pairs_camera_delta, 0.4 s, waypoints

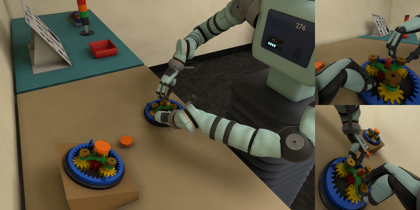R 34 -36 995, -10 85 52, -70 31 -64, 19, tips 9 23 103, 18 55 105, 3 55 105. L 25 52 949, 9 18 98, 99 9 -11, 0, tips 17 -34 104, 15 -43 103, 5 -36 60. Base. Camera 620, 0 -80 -60

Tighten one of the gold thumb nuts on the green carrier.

R: position x=-3 y=-6 z=-3 rotation rx=-0.2 ry=-30.9 rz=-23.6 grip=+13 thumb thumb_x=+3 thumb_y=-7 thumb_z=+0 index index_x=+0 index_y=+8 index_z=+0 middle middle_x=+0 middle_y=+8 middle_z=+0 | L: position x=+1 y=+7 z=+7 rotation rx=-0.4 ry=+0.4 rz=-0.5 thumb thumb_x=-4 thumb_y=+0 thumb_z=+0 index index_x=-1 index_y=-2 index_z=+1 middle middle_x=+0 middle_y=+0 middle_z=-1 | base forward=+0 left=+0 turn_left=+0.0
